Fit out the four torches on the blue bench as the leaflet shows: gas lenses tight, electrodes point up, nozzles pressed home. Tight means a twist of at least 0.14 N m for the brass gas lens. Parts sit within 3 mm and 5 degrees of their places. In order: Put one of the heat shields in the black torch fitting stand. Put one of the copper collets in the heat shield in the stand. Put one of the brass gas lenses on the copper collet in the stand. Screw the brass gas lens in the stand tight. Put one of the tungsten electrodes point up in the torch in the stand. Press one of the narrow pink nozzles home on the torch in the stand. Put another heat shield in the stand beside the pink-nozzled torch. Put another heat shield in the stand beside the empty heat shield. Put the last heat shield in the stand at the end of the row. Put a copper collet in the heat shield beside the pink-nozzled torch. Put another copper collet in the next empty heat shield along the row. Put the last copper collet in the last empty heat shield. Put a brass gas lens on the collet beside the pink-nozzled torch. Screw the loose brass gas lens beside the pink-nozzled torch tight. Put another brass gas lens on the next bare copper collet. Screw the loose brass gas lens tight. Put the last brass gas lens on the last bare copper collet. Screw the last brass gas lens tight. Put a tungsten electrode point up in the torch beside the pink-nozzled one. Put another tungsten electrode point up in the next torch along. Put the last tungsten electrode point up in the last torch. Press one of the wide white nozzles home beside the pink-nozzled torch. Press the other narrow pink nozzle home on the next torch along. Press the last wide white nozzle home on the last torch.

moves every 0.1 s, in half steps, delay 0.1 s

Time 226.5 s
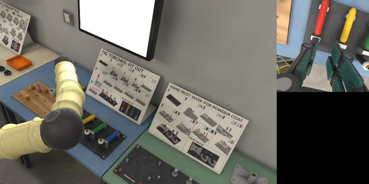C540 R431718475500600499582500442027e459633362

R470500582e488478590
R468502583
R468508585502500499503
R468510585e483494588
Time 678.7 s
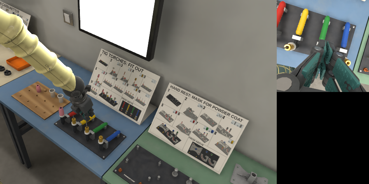C540 R461710446518595525581500442002e394558388

R498506501
R500506500
R500506500
R498506501
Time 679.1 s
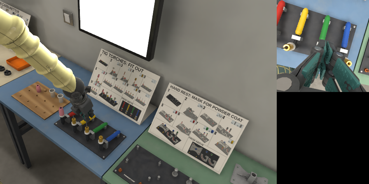C540 R461711446518595525581500442002e395558388

R498506501
R500506500
R500506500
R498506501
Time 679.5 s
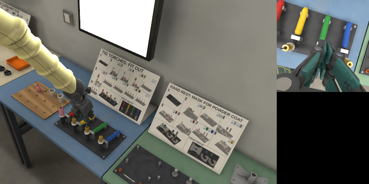C540 R461713446518595525581500442002e397559389

R498506501
R498506501
R500504500
hold
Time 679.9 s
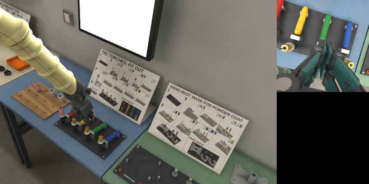C540 R461714446518595525581500442002e398560389

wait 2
R498500501
R500502500
R500504500
R500504500
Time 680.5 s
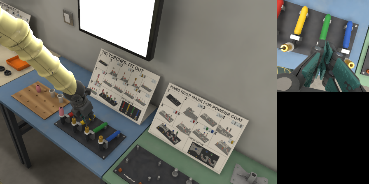C540 R461715446518595525581500442002e398560390

R498504501
R498504501
hold
R500504500
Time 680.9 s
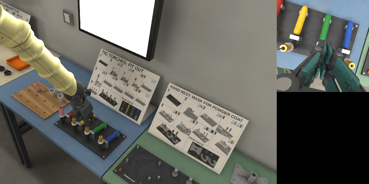C540 R461716446518595525581500442002e399560390

R498504501
R498504501
R500504500
R500504500
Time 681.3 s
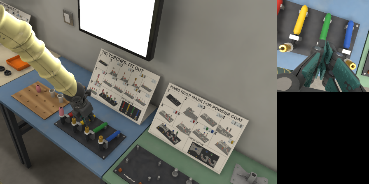C540 R461717446518595525581500442002e400561390

R500504500
R498504501
R498504501
hold
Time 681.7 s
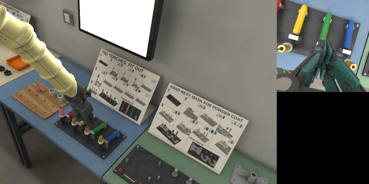C540 R461718446518595525581500442002e401561390

R500502500
R500504500
R500504500
R498504501
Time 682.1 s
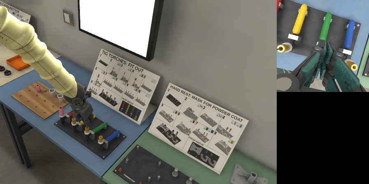C540 R461719446518595525581500442002e402562391

R498504501
hold
R500502500
R500504500
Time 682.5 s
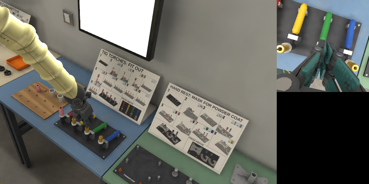C540 R461720446518595525581500442002e403562391

R498504501
R498504501
R500504500
R500504500
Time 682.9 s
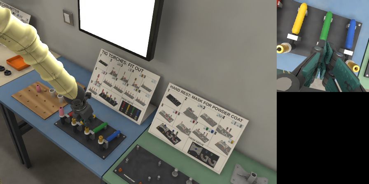C540 R461720446518595525581500442002e403562391

R500504500
R498504501
R498500501
hold
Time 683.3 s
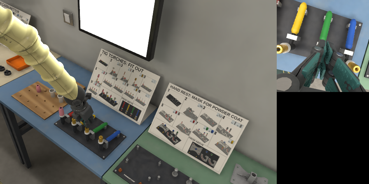C540 R461721446518595525581500442002e404563392

hold
hold
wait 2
R500500500500500500516
hold
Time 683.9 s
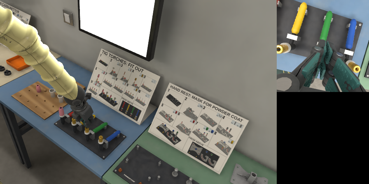C540 R461721446518595525581500442002e404563392

hold
hold
R498498501
hold
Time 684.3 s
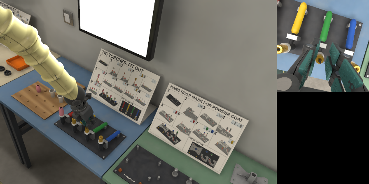C540 R461721446518595525581500442022e404563391

hold
hold
hold
Re506502489
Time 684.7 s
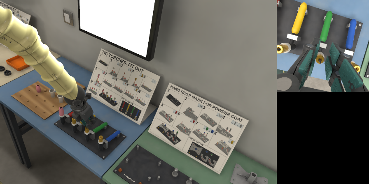C540 R461721446518595525581500442022e404563391

Re512504480
Re513504478
Re511504479
Re511504479
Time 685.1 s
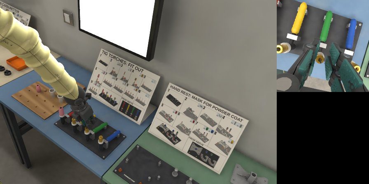C540 R461721446518595525581500442022e406563388

Re514504480
Re514504480
Re513506478
Re514508475
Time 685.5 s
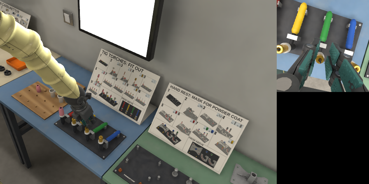C540 R461721446518595525581500442022e409564384

Re516508475
Re517508472
Re518510469
Re519512467
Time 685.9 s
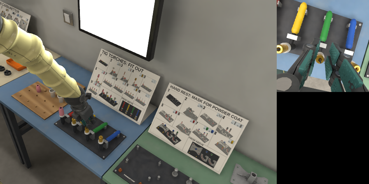C540 R461721446518595525581500442022e412566378

R500498500e520512462
R500486500
R498472501e496498463
R497456503
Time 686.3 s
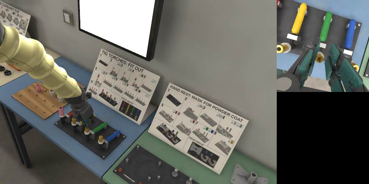C540 R461719446518595525581500442022e415568370

R494446507
R482450531
R468462557e481486522
R459482576
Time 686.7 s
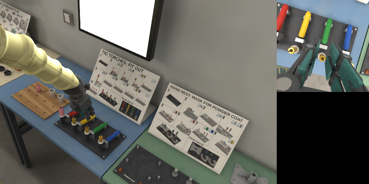C540 R458709451518595526581500442022e411566363

R455494584
R454498582500500500500
R454496582e480494576
R454498582500500500500
